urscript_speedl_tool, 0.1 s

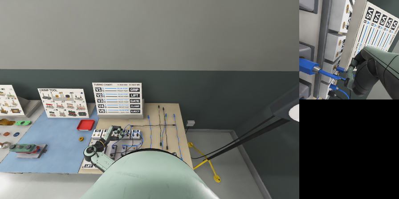R -207 792 345, 86 41 30, -33 0 94, 0, tips 22 48 129, 25 61 131, 8 54 75, -14 52 67. Base. Head 0 49. Camera 903, 0 75 66, 100 0 0

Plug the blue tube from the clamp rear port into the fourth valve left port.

speedl(in_tool([0.000, 0.000, 0.000, 0.00, 0.00, 0.00]), a=5)
rq_move(255)
set_thumb([0.000, 0.000, 0.000])
set_index([0.000, 0.000, 0.000])
set_middle([0.000, 0.000, 0.000])
set_ring([0.000, 0.000, 0.000])
set_base([0.000, 0.000, 0.00])
set_head([0.00, 0.00])
